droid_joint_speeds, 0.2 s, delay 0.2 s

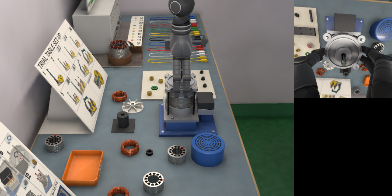R joints 123 37 -123 119 -68 18 57, 668 -190 158, -1 0 -100, -35 94 0, 101, tips 0 -63 177, 15 61 178, -15 61 178. Torso joints 663. Base. Camera 383 782 727, 33 -78 -53, -93 -37 -3

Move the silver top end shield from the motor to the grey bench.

[0.02, 0.00, 0.02, 0.00, -0.02, 0.03, 0.00, 0.46, 0.000, 0.013, -0.005, 0.000, -0.009, 0.000, 0.000, -0.009, 0.001, 0.000, 0.000, 0.000, 0.00]
